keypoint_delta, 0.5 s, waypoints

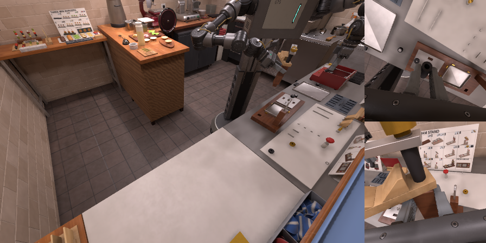R 551 384 781, 81 40 -43, -47 0 -88, 32. L 890 408 859, 0 100 0, -60 0 -80, 17. Base. Camera 1580, 0 71 70, 100 0 0

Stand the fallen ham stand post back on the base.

R500499500496499493505500509 L500500500510500514490500487 B500500484
